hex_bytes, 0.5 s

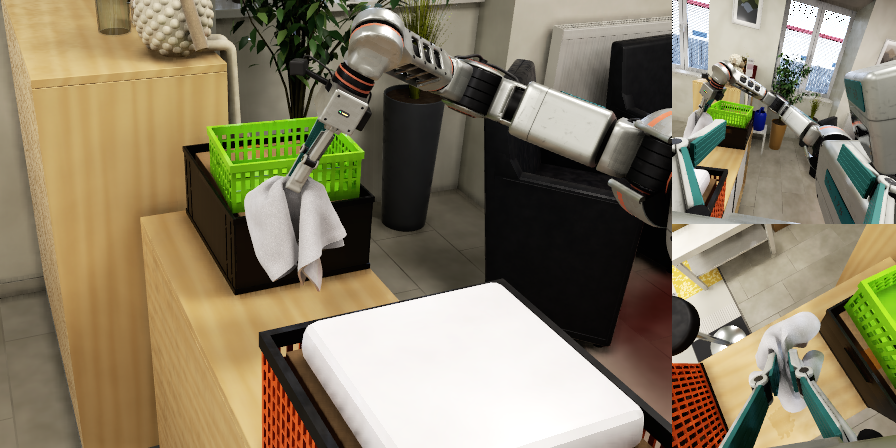R -44 557 1207, -46 89 -4, -10 -1 99, 13. L 505 333 860, -34 7 94, 94 1 34, 144. Camera 1662, 2 47 88, 100 -4 0

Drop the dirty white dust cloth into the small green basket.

A09BB3476751812959F25800800800800800800000
